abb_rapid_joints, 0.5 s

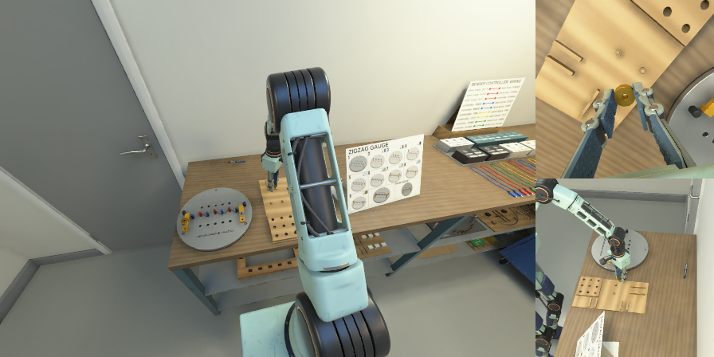R joints -4 41 -9 91 8 48 -58, 574 -24 89, 0 0 -100, -77 64 0, 27. Torso joints 441. Base. Camera 1 118 694, 71 -14 -69, -20 -98 0
MoveAbsJ [-3.7,41.0,-8.8,91.5,7.8,47.9,-58.5], vmax, fine, tool0;
g_MoveTo 26.9;
Set_torso [441.3];
Set_base [0.0,0.0,0.0];

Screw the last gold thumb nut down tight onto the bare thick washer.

MoveAbsJ [-0.9,37.8,1.5,96.8,-1.1,45.6,-93.9], vmax, fine, tool0;
g_MoveTo 16.7;
Set_base [-0.1,0.0,0.0];
